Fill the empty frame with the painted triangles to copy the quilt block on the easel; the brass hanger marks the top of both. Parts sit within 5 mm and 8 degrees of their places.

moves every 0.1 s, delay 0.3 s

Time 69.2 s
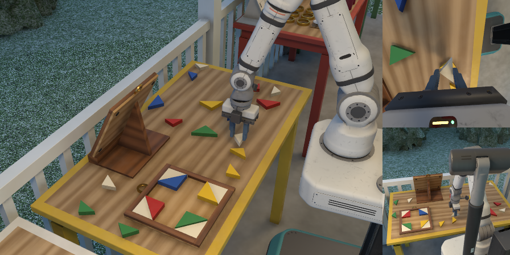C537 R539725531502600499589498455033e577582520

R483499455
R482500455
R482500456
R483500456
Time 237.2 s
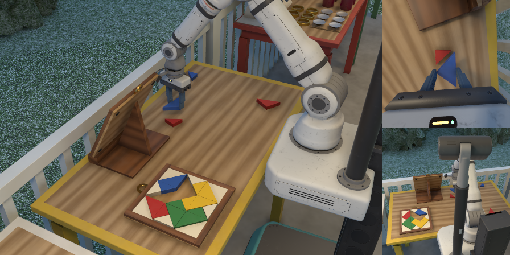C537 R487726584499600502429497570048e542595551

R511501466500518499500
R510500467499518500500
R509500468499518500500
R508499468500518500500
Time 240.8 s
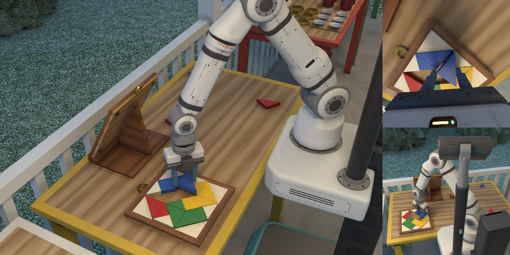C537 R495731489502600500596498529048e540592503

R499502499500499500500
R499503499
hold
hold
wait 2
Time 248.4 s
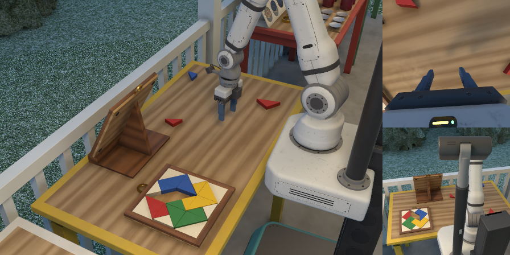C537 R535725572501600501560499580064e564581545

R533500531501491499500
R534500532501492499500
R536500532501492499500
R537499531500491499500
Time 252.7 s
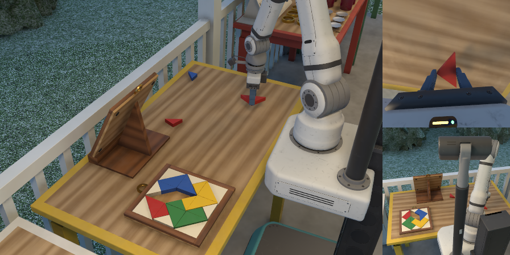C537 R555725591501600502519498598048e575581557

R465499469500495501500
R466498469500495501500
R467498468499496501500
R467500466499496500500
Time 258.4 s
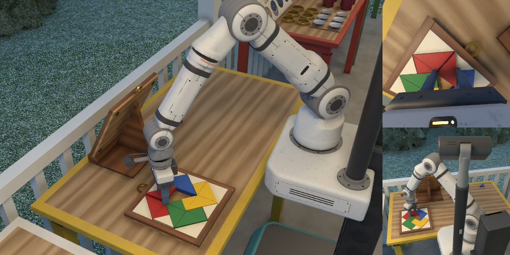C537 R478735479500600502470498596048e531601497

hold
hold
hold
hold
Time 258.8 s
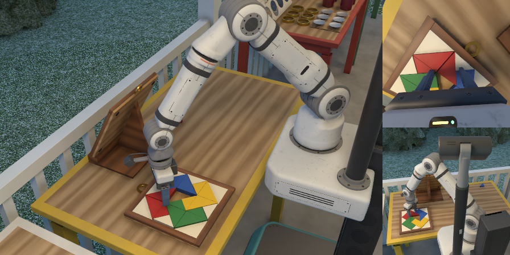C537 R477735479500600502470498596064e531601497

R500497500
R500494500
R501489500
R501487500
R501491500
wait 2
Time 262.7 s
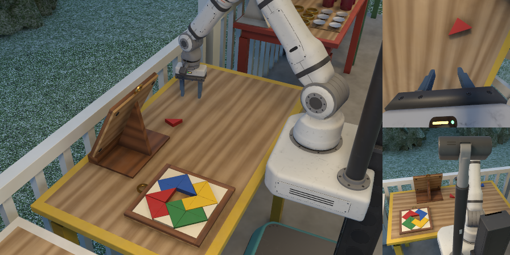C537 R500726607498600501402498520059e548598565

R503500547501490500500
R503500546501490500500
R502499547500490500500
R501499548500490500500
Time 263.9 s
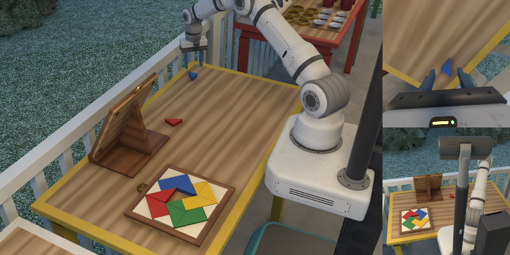C537 R502728665498600499403498476053e549626594

R500505501
hold
hold
hold
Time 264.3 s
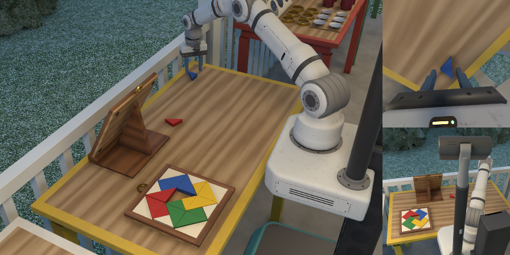C537 R502735666498600500403498475049e548633597

R500501499500500500503
R499504500500500500495
R500507500
R500508500500499500491
R500507500
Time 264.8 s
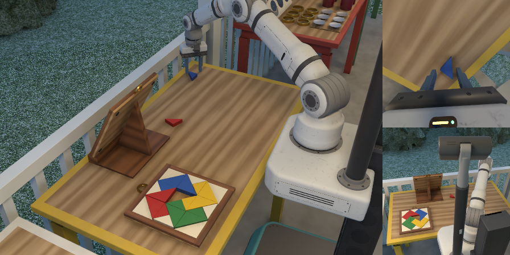C537 R502736666498600500403498475052e548633597

R500505500
R500503500
hold
hold
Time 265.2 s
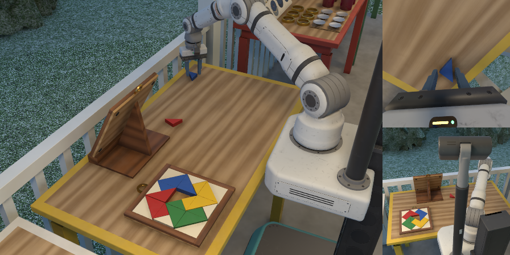C537 R502739666498600500404498474043e548635598

R500499500500500500487
hold
hold
hold
R500500500
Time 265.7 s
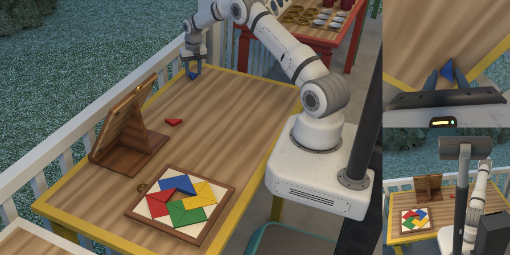C537 R502739666498600500404498474041e548635598

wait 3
R500497500
R500492499
R500485499
R500479499
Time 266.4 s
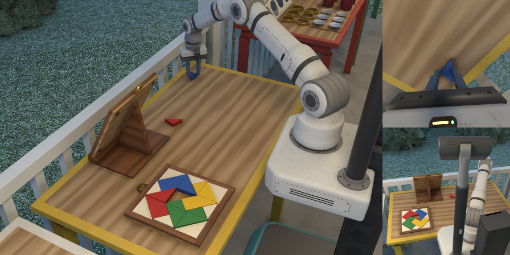C537 R502739666498600500404498474033e548635598

R500475492500503500500
R501474482500506500500
R500481469500511500500
R500491458500515500500
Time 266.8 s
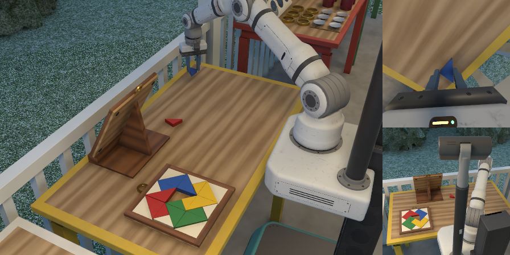C537 R502731665498600500403498475033e549629596

R499498455500516500500
R498499455499516500500
R497500454499517500500
R497500453499517500500
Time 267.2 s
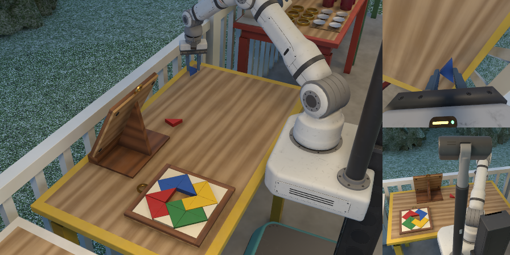C537 R502725649498600501400498495033e549615586

R497499453500516500500
R498500454500516500500
R499500454499517500500
R499500454499517500500
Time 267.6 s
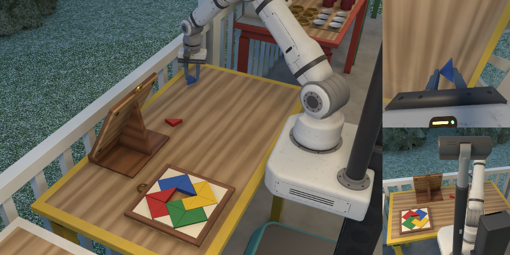C537 R500725629498600501402498520033e549605576

R499500454500516500500
R498500454500516500500
R498500453499517500500
R498500453499517500500
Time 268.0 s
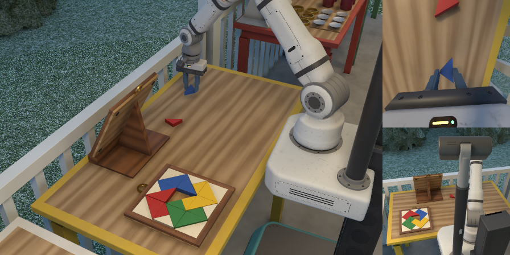C537 R500726609498600502410497544033e548598566

R497500453499516500500
R497500454499516500500
R497499455500517500500
R497498455500517500500
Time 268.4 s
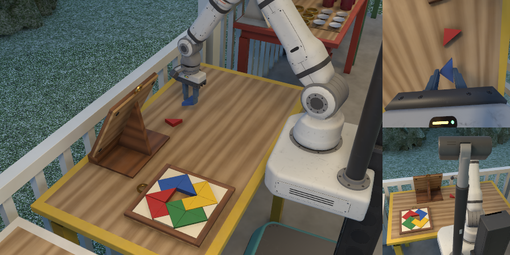C537 R498726589499600502424498565033e547593555

R497498453499516500500
R498500451499516500500
R499500452499517500500
R499499453499517500500
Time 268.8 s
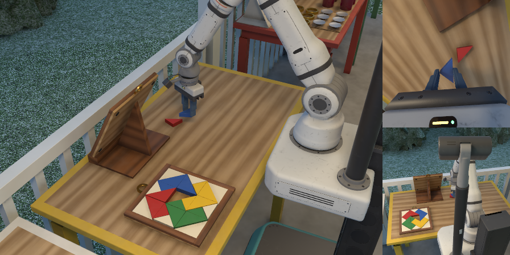C537 R497725569499600502442498582033e547590545

R498500453500517500500
R496502453500516500500
R498503454499516500500
R500502455499517500500
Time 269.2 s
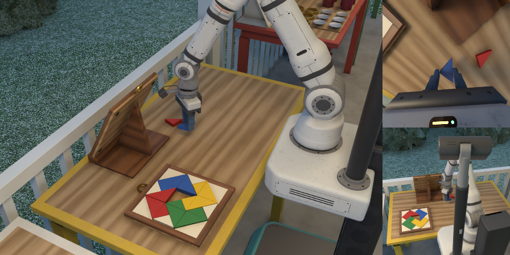C537 R496725549500600503465497594033e546588534

R499501454499517500500
R498500453499516500500
R498499453499516500500
R498498453500517500500
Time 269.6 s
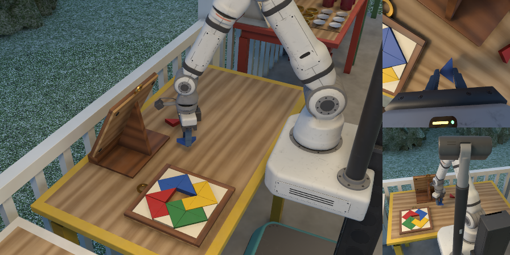C537 R496726529500600502489498599033e545587524

R497499453500517500500
R497500454499517500500
R496500454499517500500
R496500454499516500500
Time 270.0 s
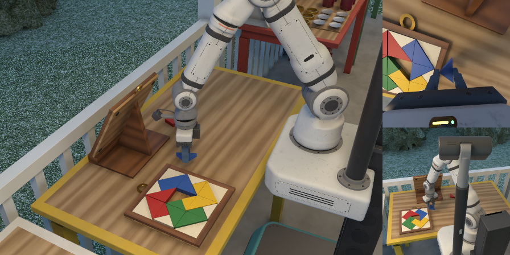C537 R495726508501600503514497599033e544588513

R496501457499515500500
R497503462499514500500
R498508472500510500500
R499512483500506500500
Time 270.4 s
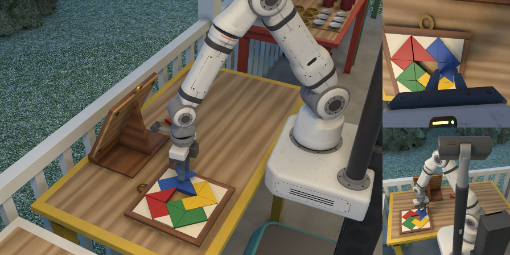C537 R493726489501600502538498593033e543590503

R500511493
R501508499
hold
hold
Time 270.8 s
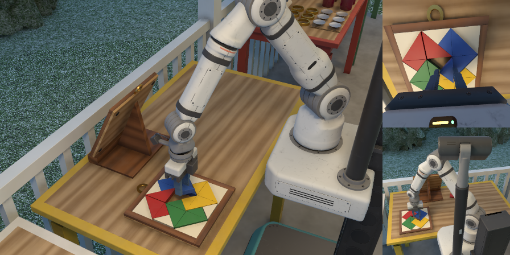C537 R493730480502600502547498588033e540593497

R500500500
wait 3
R501501501
R502502501
hold
hold
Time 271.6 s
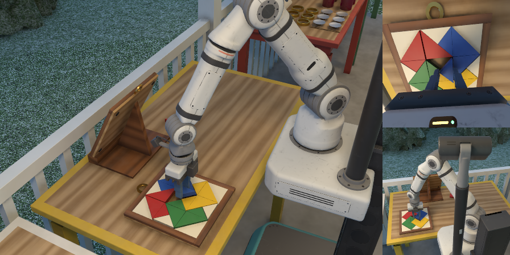C537 R493732480502600502547498588033e540594497

hold
R500500500
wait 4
R500500500
R500501500
R500502500
R500503500
R500503500
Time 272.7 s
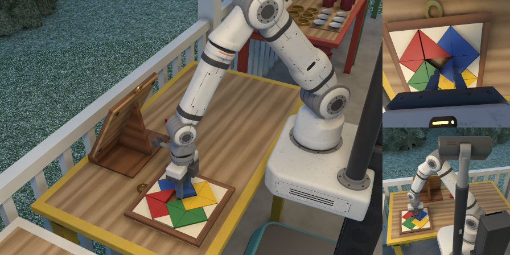C537 R494732480502600502547498588033e539594497

R500503500
R500503500
R500503500
R501502500
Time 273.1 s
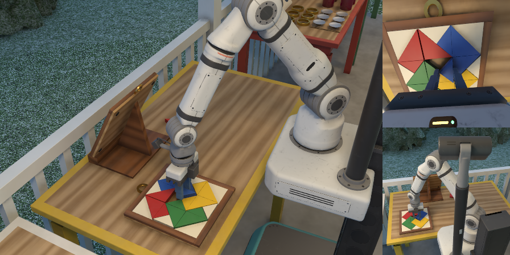C537 R494734480502600502547498588033e539595497

R502501501
R502500501
R502499500
hold
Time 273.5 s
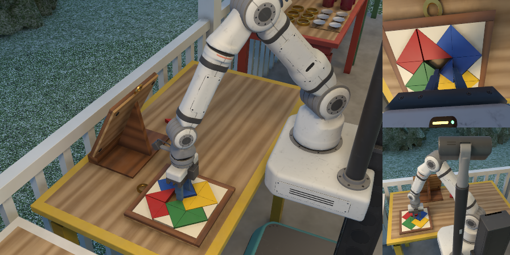C537 R494735480502600502547498588033e538595497

R501500500
hold
hold
hold
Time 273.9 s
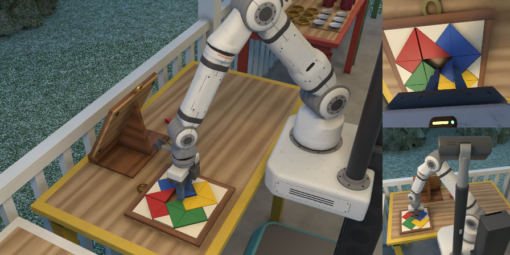C537 R495735481502600502547498588033e538595497

hold
R500500500500500500516
hold
hold
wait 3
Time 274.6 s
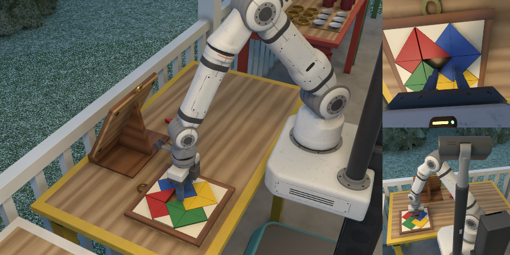C537 R495735481502600502547498588049e538595497

R500497501
R499493502
R499488501
R500486500
R501491500
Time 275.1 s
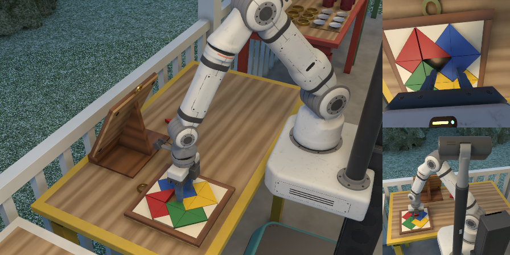C537 R494734481502600502547498588049e539594497

R500497500
hold
hold
R500495500
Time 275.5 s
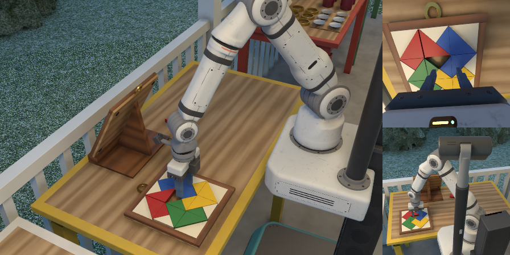C537 R494730481502600502547498588049e542592498

R500491501
R501490509500499500500
R503491520500497500500
R503493533500495500500
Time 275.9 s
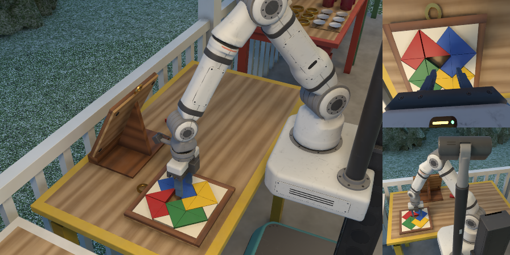C537 R494728481501600502547498588049e542592498

R502497543500494500500
R502500548500493500500
R502500548500493500500
R502500549501494500500
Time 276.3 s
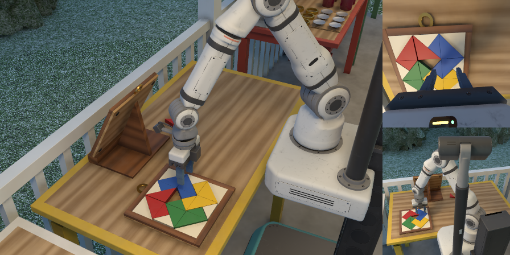C537 R495725494501600501541498591049e545588506

R501499550501494500500
R501501549501493500500
R501502548500493500500
R500501548500494500500
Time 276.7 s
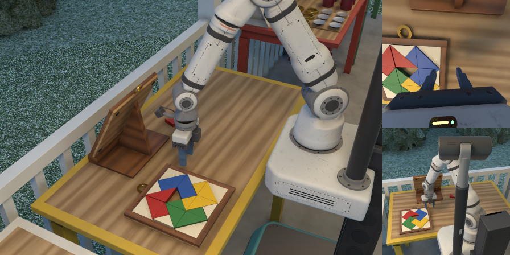C537 R496725516501600501532498595049e545587517

R498499548501494500500
R497499548501494500500
R496500548501494500500
R494501547501494500500
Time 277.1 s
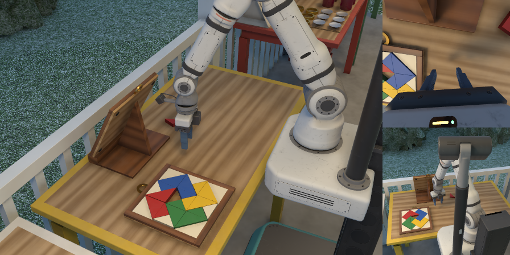C537 R496726536501600501523499597049e545587528

R493500546501494500500
R491498545501494500500
R489498544500494500500
R487501544500495500500
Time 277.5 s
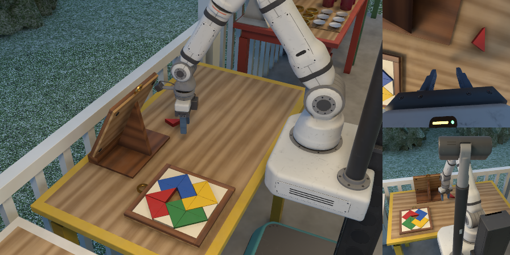C537 R494726557501600501513498599049e544590539

R485505542501496500500
R488513529501497500500
R493521514
R497519504
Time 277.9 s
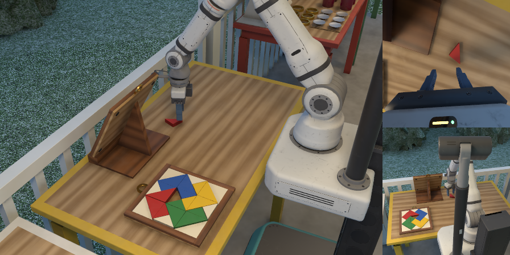C537 R488726576501600501506499600049e541595549

R500512501
R501505500
hold
hold
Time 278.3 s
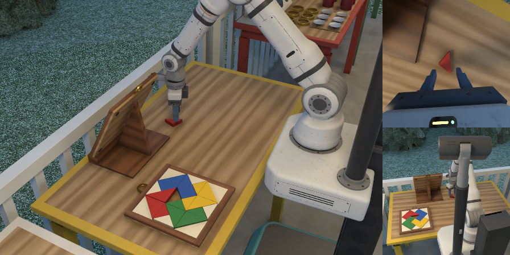C537 R486733580501600502504498600049e537600552

R499500499
R497501499
R495502498
R494503498500500500503
R494505498
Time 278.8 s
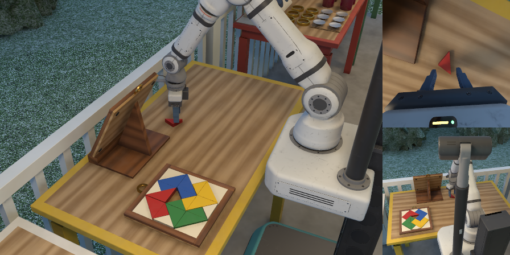C537 R486734580501600502504498600049e536601552

R494506498500499500494
R497507499
R499507500500500500493
R501506500
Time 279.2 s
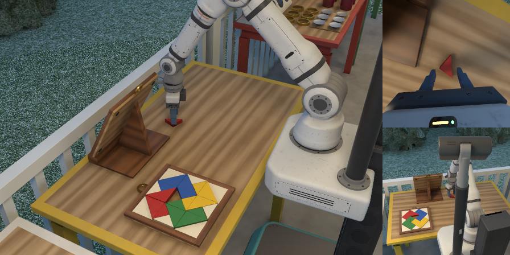C537 R484736579501600502504498600052e534603552

R501505500
hold
R500501500
R500500500500500500486
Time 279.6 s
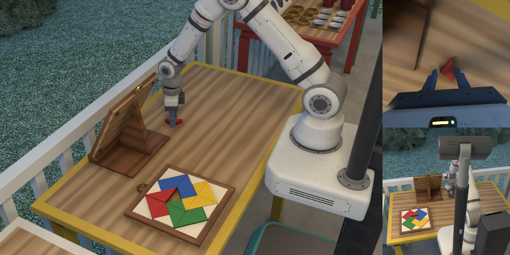C537 R483738579501600502504498600044e533604553

hold
hold
hold
hold
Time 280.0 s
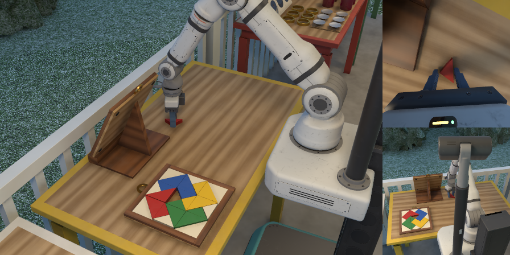C537 R483739579501600502504498600034e532605553

R500500500500500500496
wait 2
R500497500
R500492500
R500485501
R501479500
R505473494500499500500
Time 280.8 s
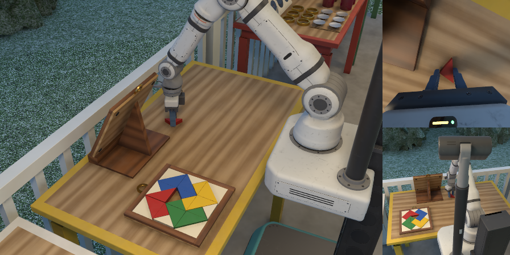C537 R483738579501600502504498600033e532604553

R510472486500497500500
R517482475500495500500
R522494467500493500500
R522499462500491500500
